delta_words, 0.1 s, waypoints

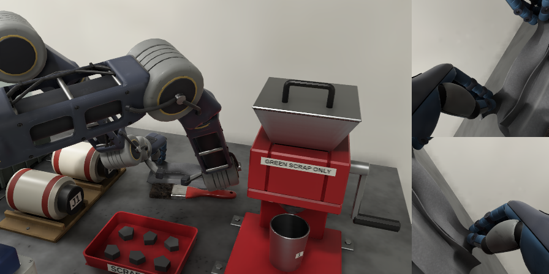R 32 540 903, 7 82 56, -3 -56 83, 0, tips 13 35 103, 18 47 106, 3 44 104, -11 40 102. L -121 527 919, 6 86 51, -40 49 -77, 0, tips 13 -30 105, 18 -42 105, 3 -42 105, -11 -38 102. Camera 580, 0 45 89, 100 -1 0

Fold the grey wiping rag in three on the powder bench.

R right 1 down 8 away 16 tipnear 11 tipleft 2 open 1t501508497i499493497m500499499r500500500 L right 3 down 13 away 24 tipnear 10 tipleft 2t501487495i499507497m501503498r500499500
